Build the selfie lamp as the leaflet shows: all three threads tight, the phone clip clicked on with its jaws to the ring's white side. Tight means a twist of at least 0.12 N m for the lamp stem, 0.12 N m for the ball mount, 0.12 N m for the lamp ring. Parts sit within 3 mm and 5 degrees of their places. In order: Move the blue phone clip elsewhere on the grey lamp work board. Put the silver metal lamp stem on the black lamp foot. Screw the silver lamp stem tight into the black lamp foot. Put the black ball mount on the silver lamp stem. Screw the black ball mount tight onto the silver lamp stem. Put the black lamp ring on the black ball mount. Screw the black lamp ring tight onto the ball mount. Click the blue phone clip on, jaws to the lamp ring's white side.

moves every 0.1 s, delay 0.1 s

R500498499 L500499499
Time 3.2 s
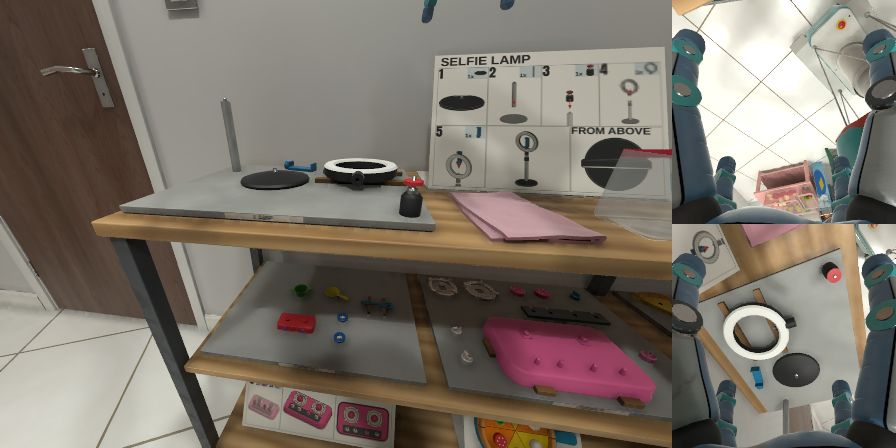C525 R539461349500600500404500472126t500427623i572500623m500572623r428500623e592439312 L448460298500600500596500528126t500573623i573500623m500427623r427500623e392440266 E484524

B500500503
R500499499 B499500509
B498500520
B498500530
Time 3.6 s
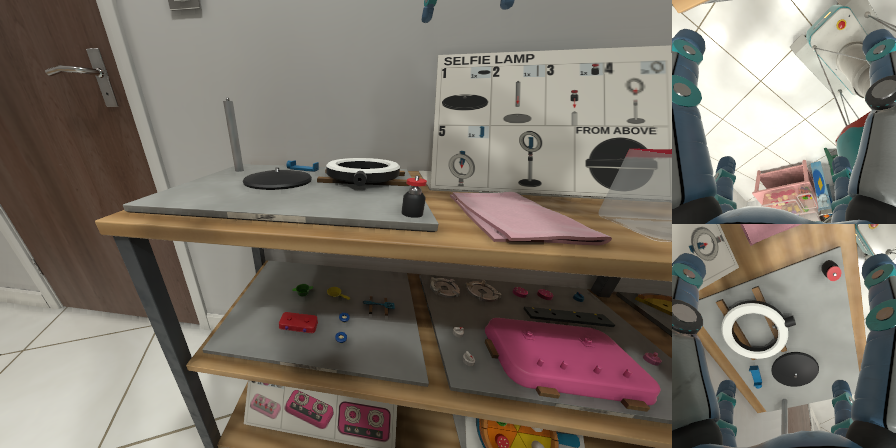C525 R539461349500600500404500472126t500427623i572500623m500572623r428500623e592439311 L448460298500600500596500528126t500573623i573500623m500427623r427500623e392440267 E484524

R499498499 L500498498 B497501539
B496503547
L499499499 B496504555
B496506562
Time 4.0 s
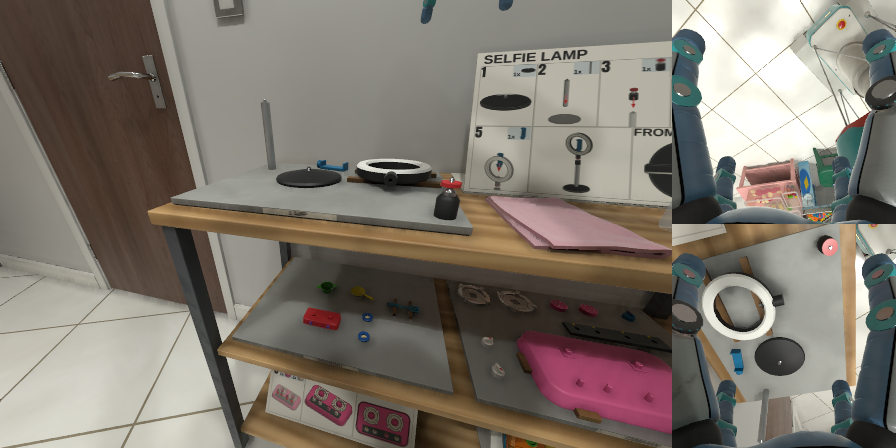C525 R538461349500600500404500472126t500427623i572500623m500572623r428500623e593439311 L448460298500600500596500528126t500573623i573500623m500427623r427500623e393440269 E484524

R499499500 B495508570
B494510575
R500498499 B494512582
L500498499 B495515589
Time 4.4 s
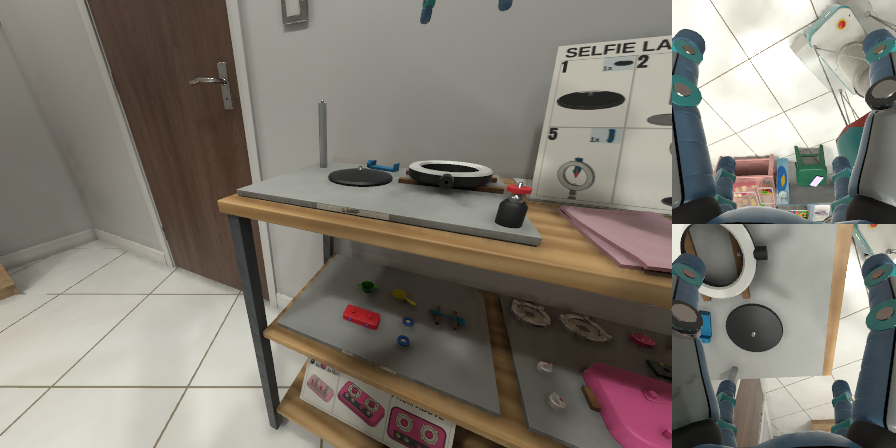C525 R538461349500600500404500472126t500427623i572500623m500572623r428500623e593440310 L448460298500600500596500528126t500573623i573500623m500427623r427500623e393440270 E484524

B495517590
B495520587
R501498499 L501498499 B495523585
B495526582
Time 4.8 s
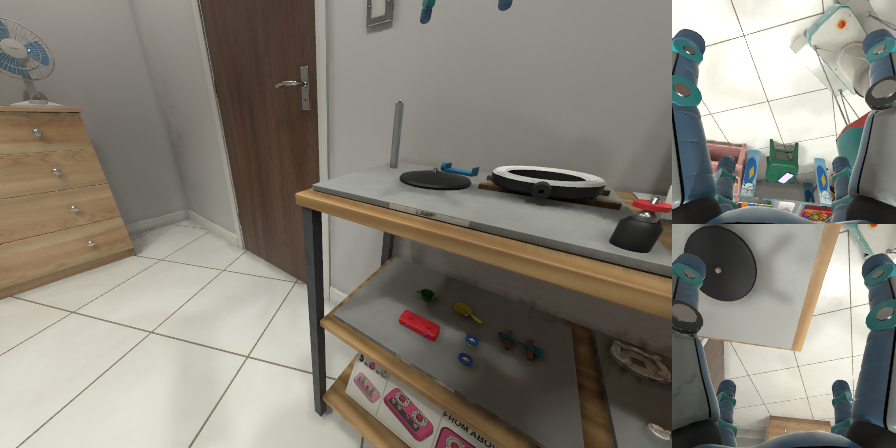C525 R538461349500600500404500472126t500427623i572500623m500572623r428500623e594439309 L448460297500600500596500528126t500573623i573500623m500427623r427500623e393440270 E484524

B495529577
B494532573
B494535565
B495537560
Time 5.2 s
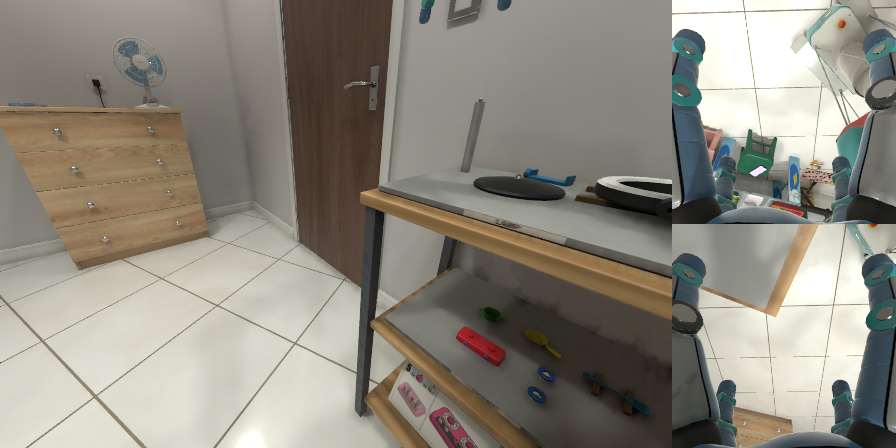C525 R538461349500600500404500472126t500427623i572500623m500572623r428500623e593439310 L448460298500600500596500528126t500573623i573500623m500427623r427500623e393440269 E484524

B495540553
R499499500 B495542538
R504498498 L503498499 B495544530
B495545524
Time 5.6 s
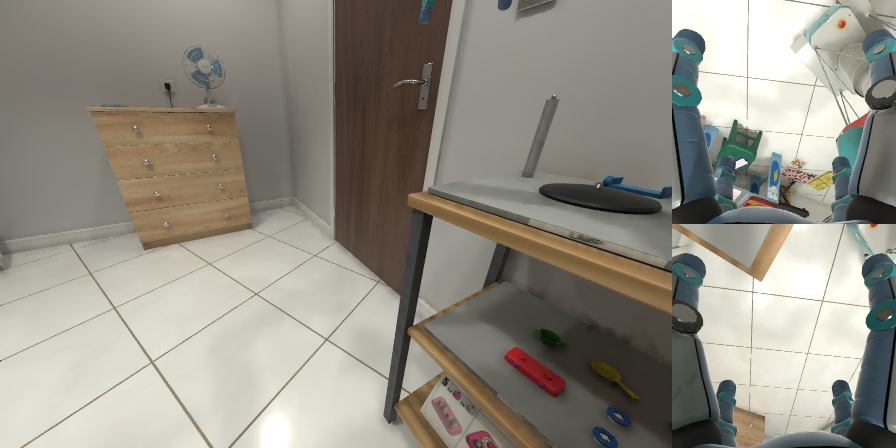C525 R538461349500600500404500472126t500427623i572500623m500572623r428500623e592439311 L448460298500600500596500528126t500573623i573500623m500427623r427500623e392440267 E484524

B496547514
B497548507
R501498498 B503549497
B514549489
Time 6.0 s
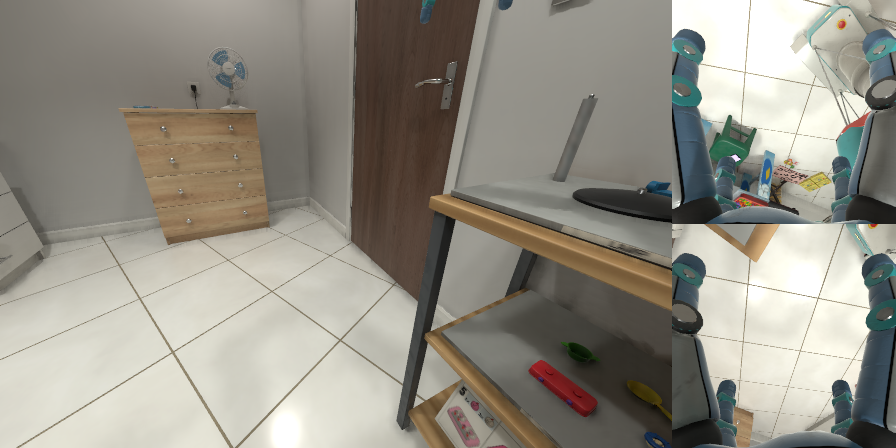C525 R538461349500600500404500472126t500427623i572500623m500572623r428500623e591439312 L448460298500600500596500528126t500573623i573500623m500427623r427500623e392440266 E484524

L500500502 B527549482
R500501503 B537548479
B546547478
B553546477
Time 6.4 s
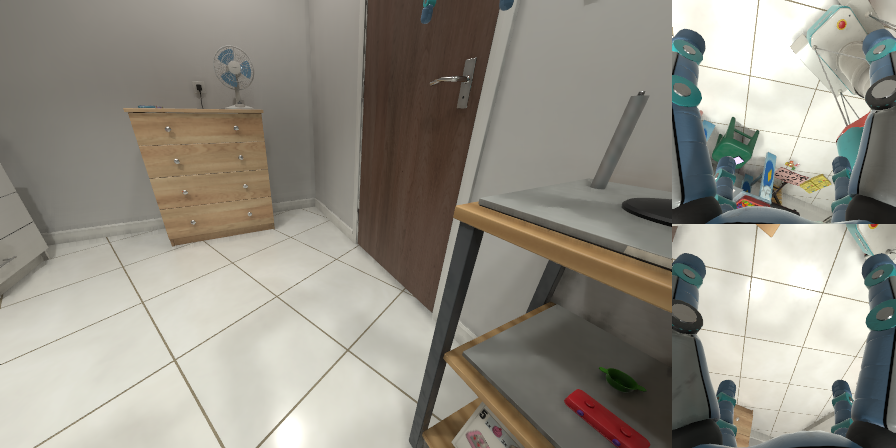C525 R538461349500600500404500472126t500427623i572500623m500572623r428500623e592439309 L448460298500600500596500528126t500573623i573500623m500427623r427500623e392440264 E484524

B557545477
B560544476
B558543476
R501497498 B554542476
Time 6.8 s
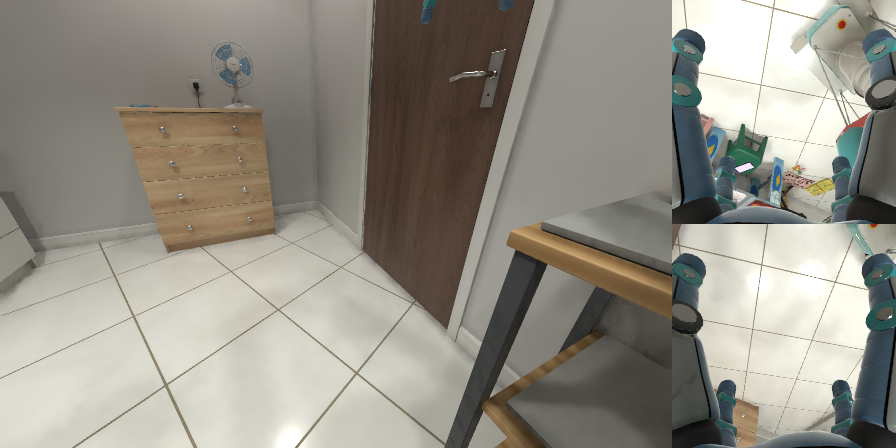C525 R538461349500600500404500472126t500427623i572500623m500572623r428500623e592439308 L448460298500600500596500528126t500573623i573500623m500427623r427500623e393440263 E484524

B548541476
B539540475
L501498498 B528540475
B515540475
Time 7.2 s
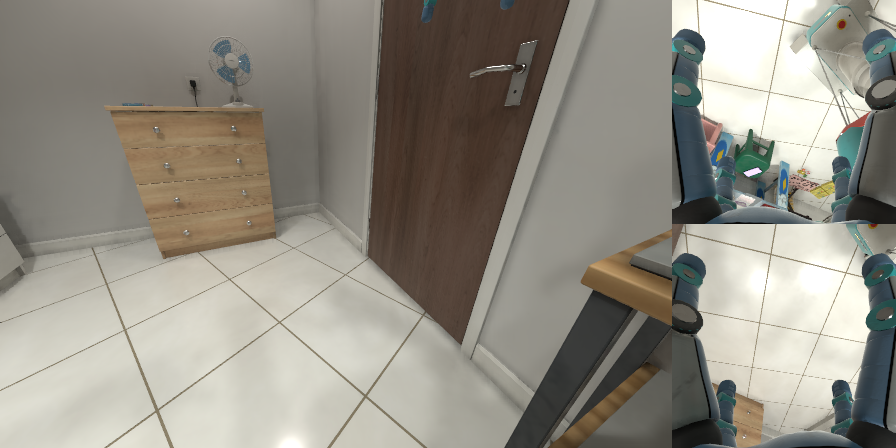C525 R538461349500600499404500472126t500427623i572500623m500572623r428500623e592439310 L448460298500600499596500528126t500573623i573500623m500427623r427500623e392440264 E484524

B504540474
B498540469
B496538474
B495536480
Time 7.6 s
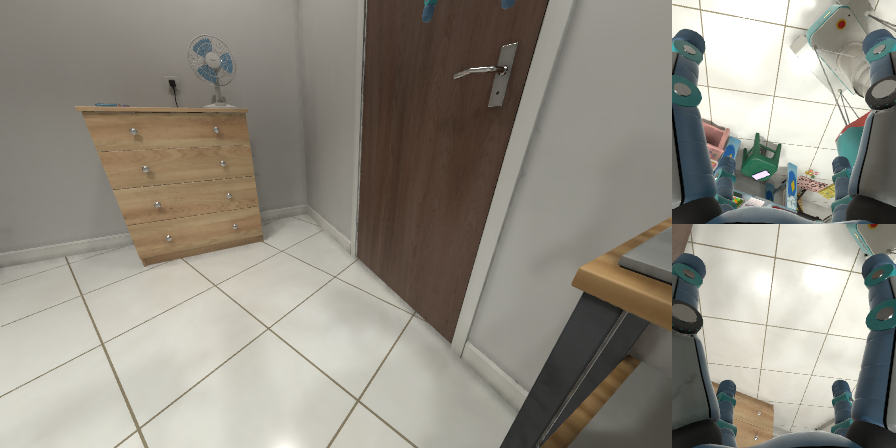C525 R539460349500600500404500472126t500427623i572500623m500572623r428500623e591439313 L448460298500600500596500528126t500573623i573500623m500427623r427500623e391440266 E484524

B495536471
B494534465
R502499499 L502498499 B494532463
B494530459
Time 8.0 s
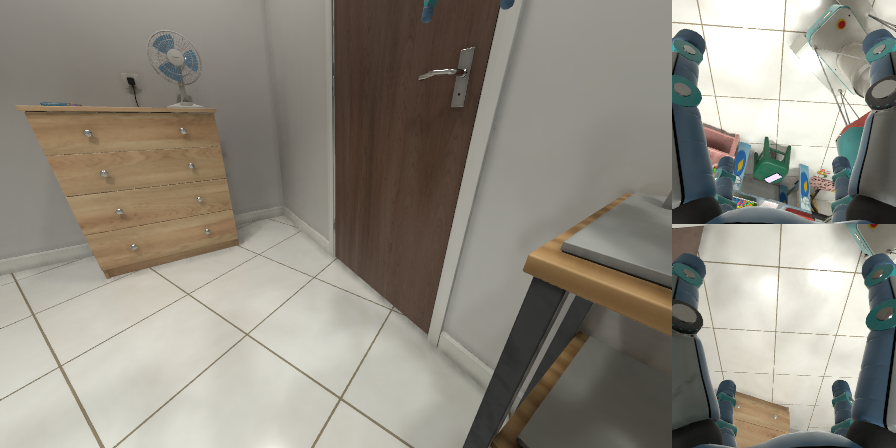C525 R539461349500600500404500472126t500427623i572500623m500572623r428500623e590439314 L448460298500600500596500528126t500573623i573500623m500427623r427500623e391440265 E484524

R500499500 B495529448
L502499500 B495527439
B495525433
L501499500 B495522430
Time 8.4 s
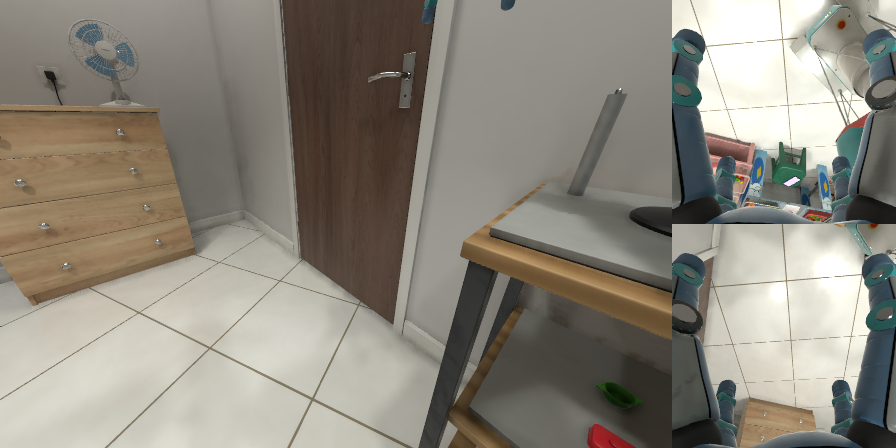C525 R539461349500600500404500472126t500427623i572500623m500572623r428500623e589440314 L448460298500600500596500528126t500573623i573500623m500427623r427500623e391440264 E484524

R500498499 B496519427
L501498499 B497516422
R501499500 B497513417
B497510415
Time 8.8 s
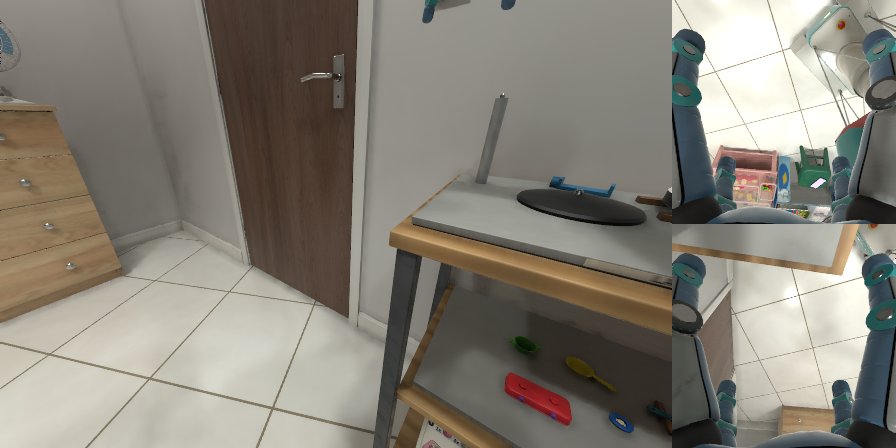C525 R539461349500600500404500472126t500427623i572500623m500572623r428500623e592440312 L448460298500600500596500528126t500573623i573500623m500427623r427500623e392440267 E484524

B498507418
L500499500 B499504418
B500501417
B500498419
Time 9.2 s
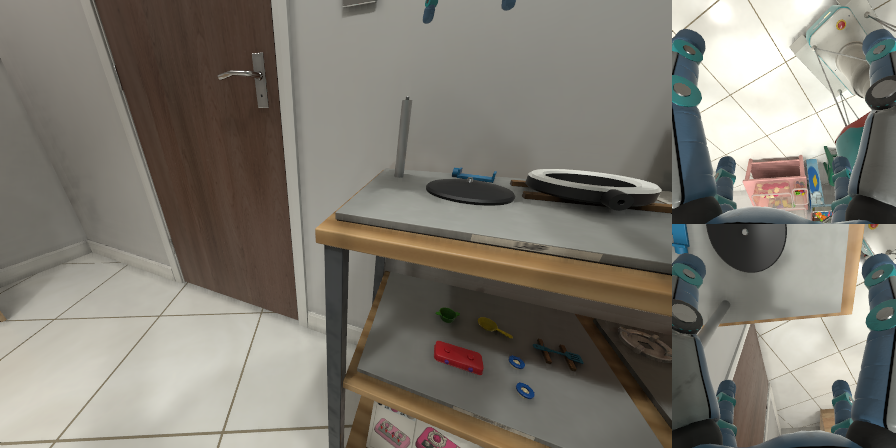C525 R539461349500600500404500472126t500427623i572500623m500572623r428500623e592440312 L449460298500600500596500528126t500573623i573500623m500427623r427500623e392440267 E484524

R501498500 B501495423
B501492427
B502489432
R499499500 B502487439
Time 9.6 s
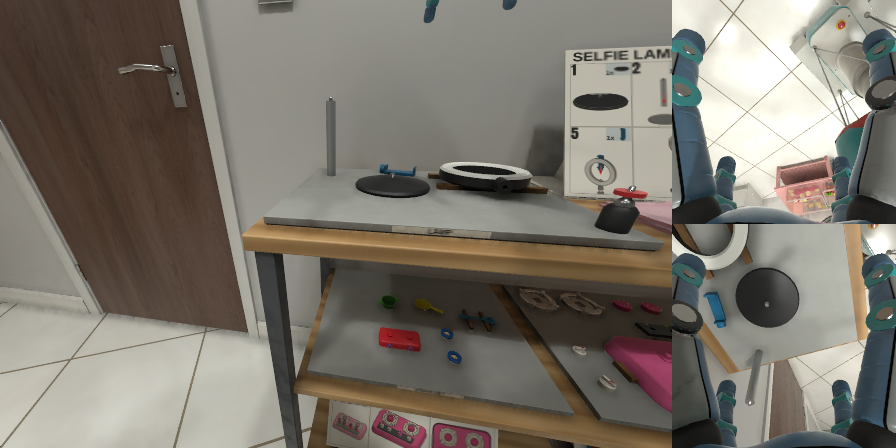C525 R539461349500600500404500472126t500427623i572500623m500572623r428500623e592440312 L449460298500600500596500528126t500573623i573500623m500427623r427500623e392440267 E484524

B501484447
B500481457
B499479464
B498478471
